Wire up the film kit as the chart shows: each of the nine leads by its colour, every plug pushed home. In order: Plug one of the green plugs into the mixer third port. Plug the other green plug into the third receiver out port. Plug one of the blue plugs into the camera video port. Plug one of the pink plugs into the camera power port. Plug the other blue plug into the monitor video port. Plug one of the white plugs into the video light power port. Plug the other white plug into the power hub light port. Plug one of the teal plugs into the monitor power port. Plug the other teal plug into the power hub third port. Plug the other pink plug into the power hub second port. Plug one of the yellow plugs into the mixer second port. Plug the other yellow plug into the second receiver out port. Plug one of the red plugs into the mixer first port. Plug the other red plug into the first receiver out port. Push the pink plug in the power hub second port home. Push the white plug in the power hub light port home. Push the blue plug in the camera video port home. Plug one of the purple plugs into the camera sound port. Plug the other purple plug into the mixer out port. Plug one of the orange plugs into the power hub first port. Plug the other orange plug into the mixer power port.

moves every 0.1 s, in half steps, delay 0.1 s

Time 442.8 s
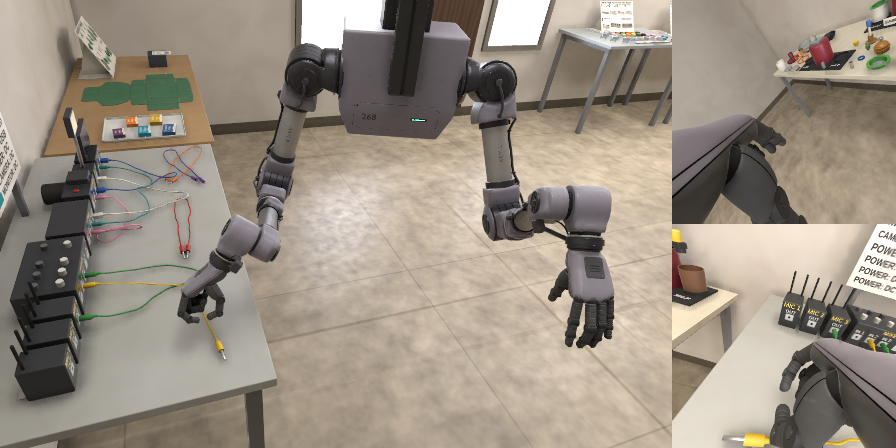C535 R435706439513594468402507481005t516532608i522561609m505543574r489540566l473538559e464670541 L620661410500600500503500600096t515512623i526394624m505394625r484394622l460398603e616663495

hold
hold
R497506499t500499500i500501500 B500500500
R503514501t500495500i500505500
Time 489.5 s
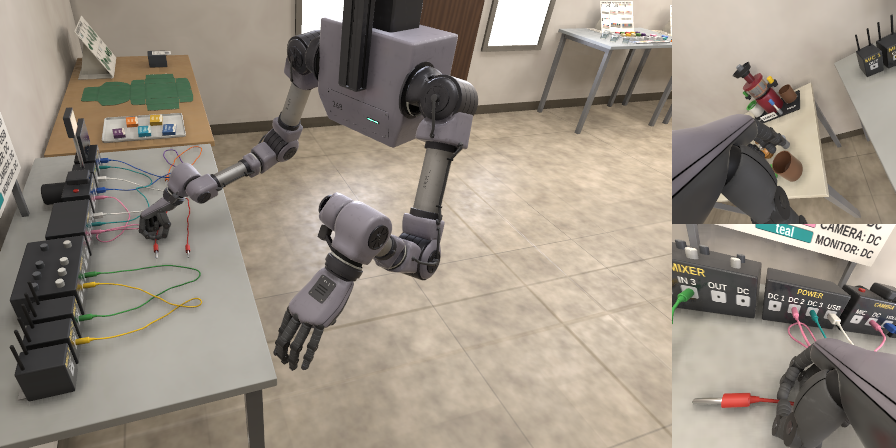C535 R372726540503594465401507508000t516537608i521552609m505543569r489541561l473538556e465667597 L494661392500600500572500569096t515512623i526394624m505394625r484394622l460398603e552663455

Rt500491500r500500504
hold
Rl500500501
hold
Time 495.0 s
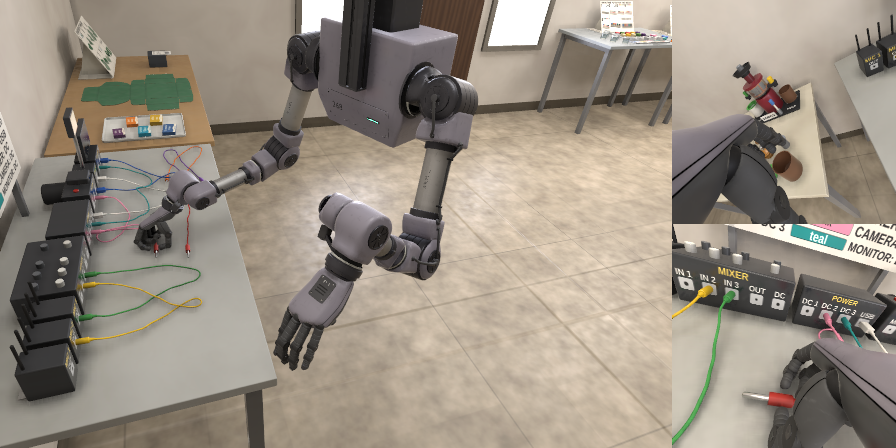C535 R376727529507594466400506496007t516531608i522563609m505543574r489540566l473538560e466669589 L494661392500600500572500569096t515512623i526394624m505394625r484394622l460398603e552663455

Ri500495500
R501504502t500501500i500495500
Rt500502500i500495500
R501502502t500500501i500500501
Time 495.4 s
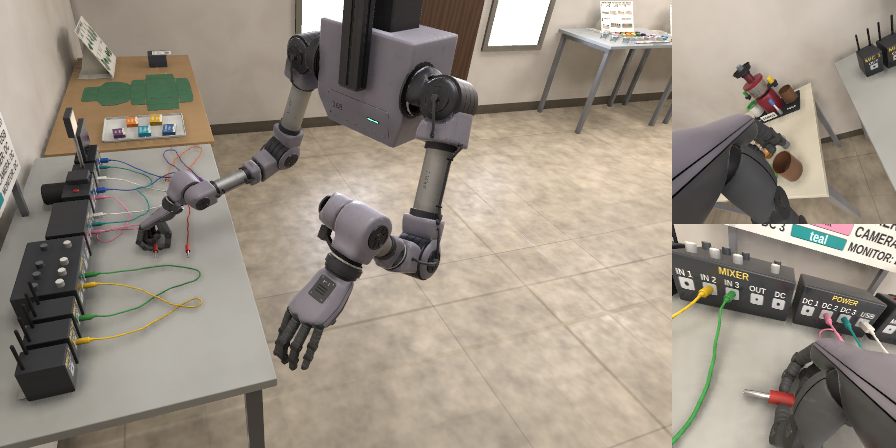C535 R376727529507594466400506496003t516532608i522558610m505543574r489540566l473538560e466669589 L494661392500600500572500569096t515512623i526394624m505394625r484394622l460398603e552663455

Rt500501500i500499499m500500499r500500499l500500499
Rt500503499i500497498m500500497r500500497l500500497
hold
Rt500503499i500495498m500500497r500500497
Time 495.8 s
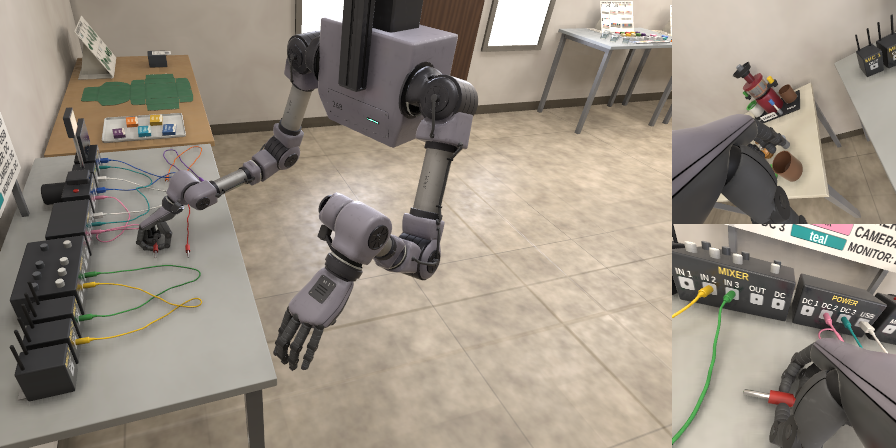C535 R376727529507594466400506496002t516533608i522557609m505543572r489540564l473538557e466669589 L494661392500600500572500569096t515512623i526394624m505394625r484394622l460398603e552663455

R500502500t500503499m500500497r500500497l500500498
Rm500500497l500500498
Rm500500497r500500497l500500498
Rm500500497l500500498
Rm500500497r500501497l500501498
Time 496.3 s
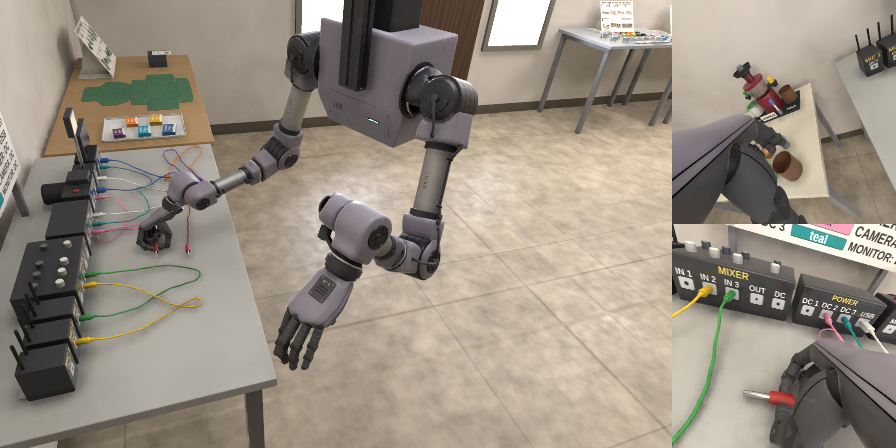C535 R376727529507594466400506496002t516533608i522557609m505544568r489540560l473538555e466669589 L494661392500600500572500569096t515512623i526394624m505394625r484394622l460398603e552663455

hold
Rm500501498l500501499
hold
hold
R500494500t500506499i500495498r500501500l500501500
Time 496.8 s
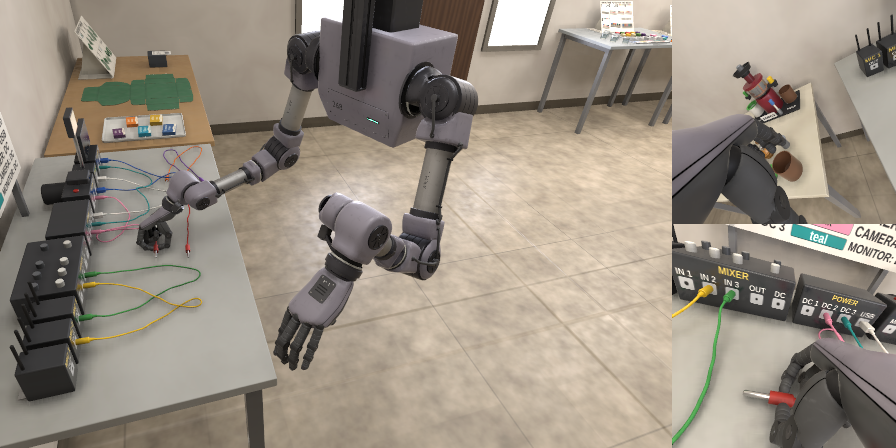C535 R376727529507594466400506496003t516533608i522557609m505544565r488541558l473539553e466669589 L494661392500600500572500569096t515512623i526394624m505394625r484394622l460398603e552663455

R500486500t501511495i499490494m500500501
R500482500t501513494i499488493m500500499l500501499
R501482502t501508497i499493496r500501499
R501482502t502507497l500500498
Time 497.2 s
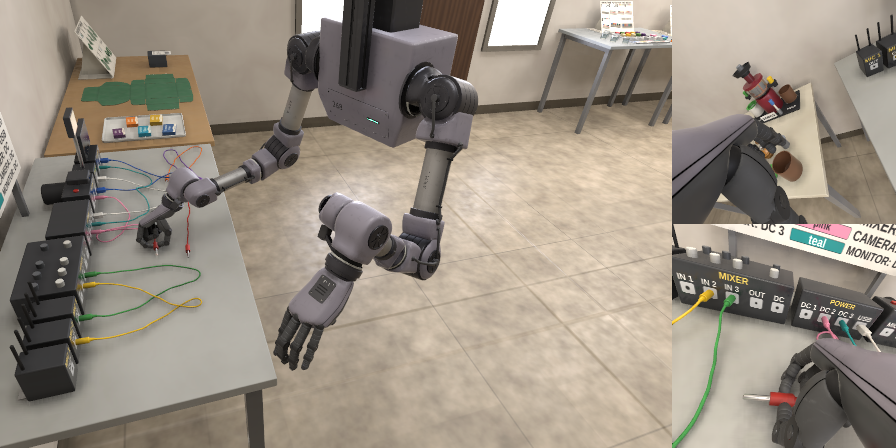C535 R376724529507594466400506496001t514534607i522556609m505545564r488543557l472540552e466669590 L494661392500600500572500569096t515512623i526394624m505394625r484394622l460398603e552663455

R501484502m500500499r500500498
R500490500r500500499
hold
hold
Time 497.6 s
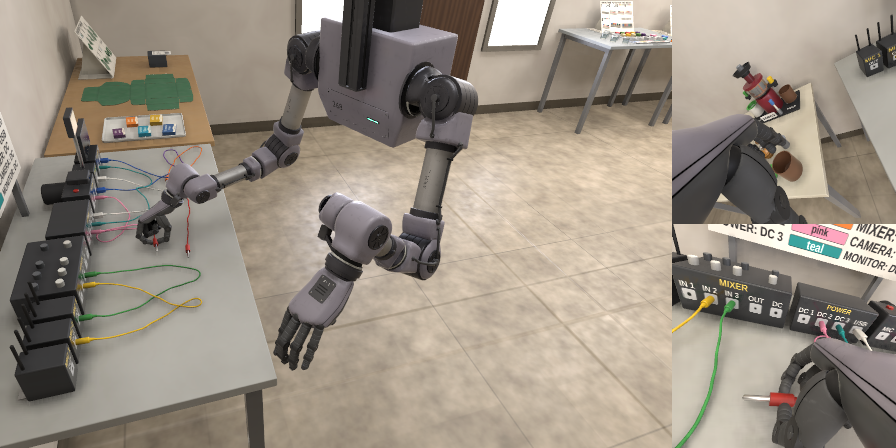C535 R376722529507594466400506496001t514534608i522556609m505545563r488543556l472540551e466669591 L494661392500600500572500569096t515512623i526394624m505394625r484394622l460398603e552663455

hold
R501496502501504497500
R501490506501508497500
R503482510501514497500
R506478510500520496500
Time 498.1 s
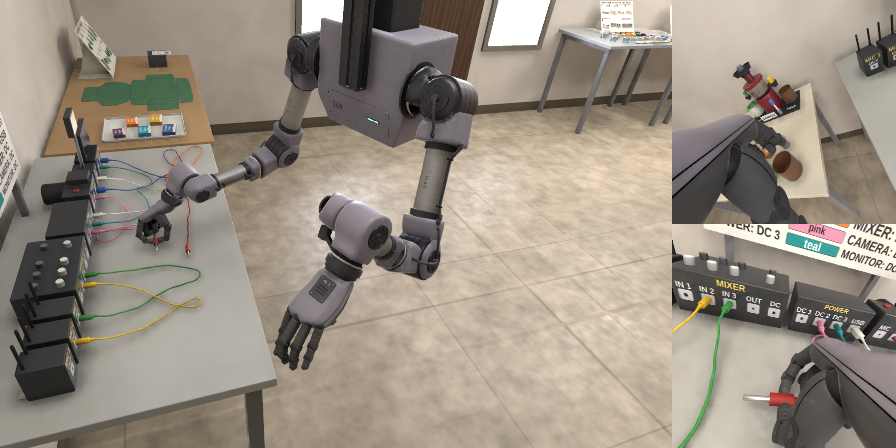C535 R376720530507594466400508500001t514534608i522556609m505545563r488543556l472540551e466668592 L494661392500600500572500569096t515512623i526394624m505394625r484394622l460398603e552663455

R509476511501526495500
R509474511502528496500
R510474513502528499500t503509496i499492496l500501500
R509476516500528500500t503511495i499490495
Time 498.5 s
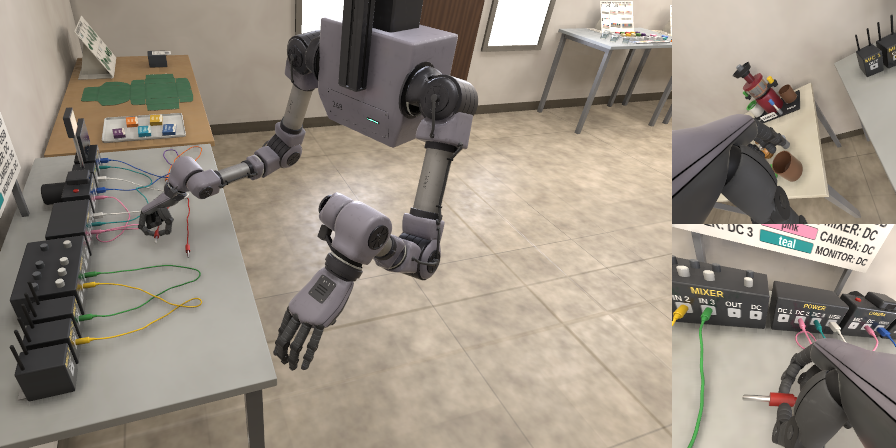C535 R378715532504594465402510517001t514534608i522556609m505545563r488543556l472540551e468669591 L494661392500600500572500569096t515512623i526394624m505394625r484394622l460398603e552663455

R509474516500530500500t503508497i499493497m500501499
R508474514500530500500
R507478512498528501500t503510496i499491495
R507480512497530502500t503512494i499489493
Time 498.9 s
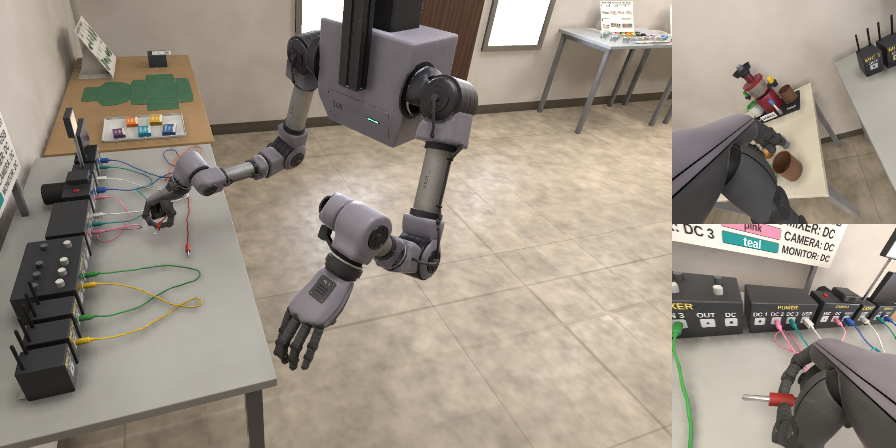C535 R379709536495594465409510541002t515534608i522556610m505545562r488543556l472541551e472670590 L494661392500600500572500569096t515512623i526394624m505394625r484394622l460398603e552663455

R507480512498528504500t503511495i499490494
R509478511499528505500t503508497i499493496
R509480511499526503500
R508484509499522503500
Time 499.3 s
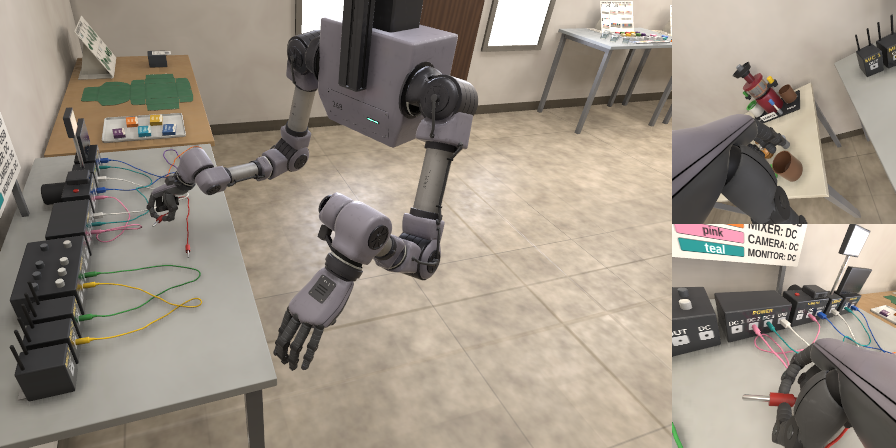C535 R381705538486593465418509557002t515534608i522556609m505545562r488543556l472541551e474671589 L494661392500600500572500569096t515512623i526394624m505394625r484394622l460398603e552663455

R504488507499516503500t503508496
R503492505499512503500
hold
hold
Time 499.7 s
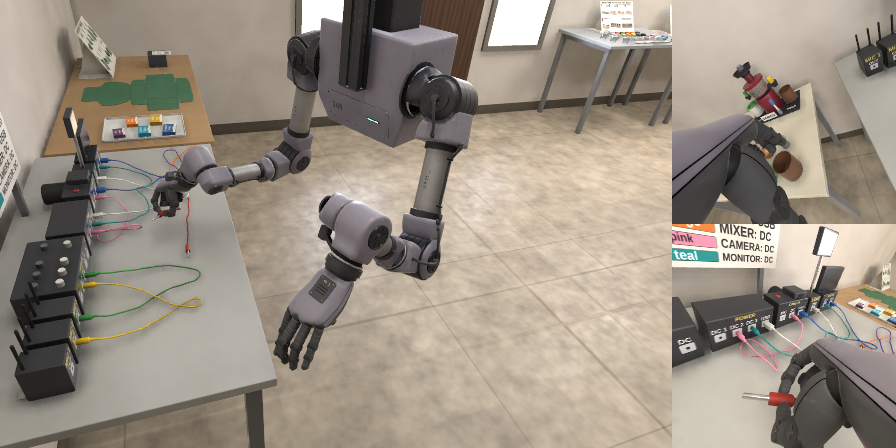C535 R382702540479592467426508567002t515533608i522556609m505545562r488543556l472541551e476671586 L494661392500600500572500569096t515512623i526394624m505394625r484394622l460398603e552663455

hold
B502499504
B507496517
B514492534
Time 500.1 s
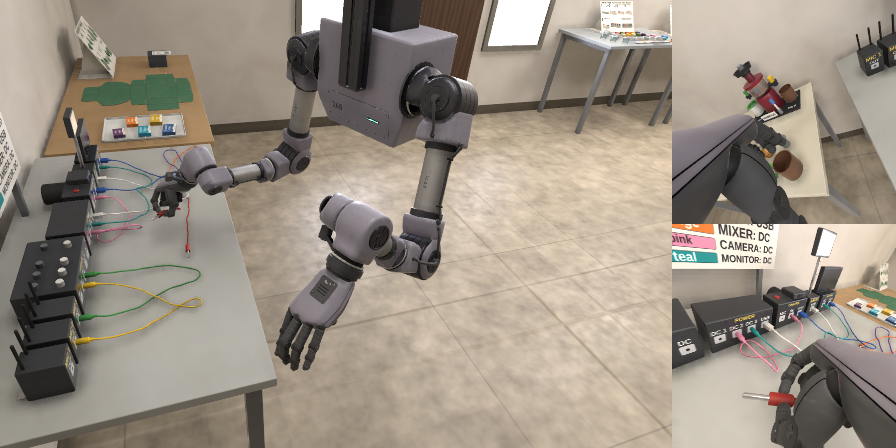C535 R381702537480592466425508566002t515533608i522556609m505545562r488543556l472541551e473671585 L496661391500600500571500571096t515512623i526394624m505394625r484394622l460398603e553663455

B520489549
B525487560
B527486564
B527487564
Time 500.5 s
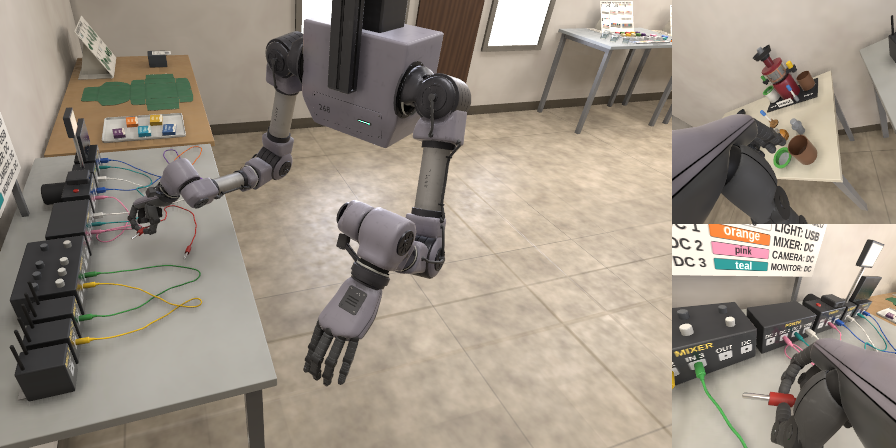C535 R373702512485592464417507555002t515533608i522556609m505545562r488543556l472541551e461671575 L508661384500600500560500580096t515512623i526394624m505394625r484394622l460398603e555663456

B524488557
B518490544
B512493529
hold
